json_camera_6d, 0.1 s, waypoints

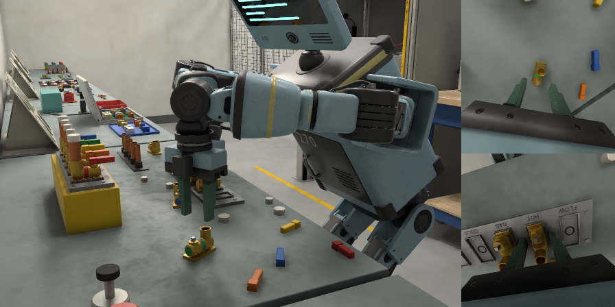R -55 74 1223, 1 97 25, 40 22 -89, 44. L -62 107 871, 2 97 25, 81 13 -58, 44. Base. Camera 408, -1 -97 -25
{"right": {"position": [-0.055, 0.074, 1.223], "rotation": [0.915, -0.109, 0.388, 0.403, 0.224, -0.887], "gripper": 0.044}, "left": {"position": [-0.062, 0.107, 0.871], "rotation": [0.592, -0.213, 0.778, 0.806, 0.133, -0.577], "gripper": 0.044}, "base": [0.000, 0.000, 0.000]}

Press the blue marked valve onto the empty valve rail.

{"right": {"position": [-0.055, 0.073, 1.222], "rotation": [0.915, -0.111, 0.388, 0.404, 0.224, -0.887], "gripper": 0.044}, "left": {"position": [-0.062, 0.107, 0.872], "rotation": [0.592, -0.213, 0.778, 0.806, 0.133, -0.577], "gripper": 0.044}, "base": [0.000, 0.000, 0.001]}
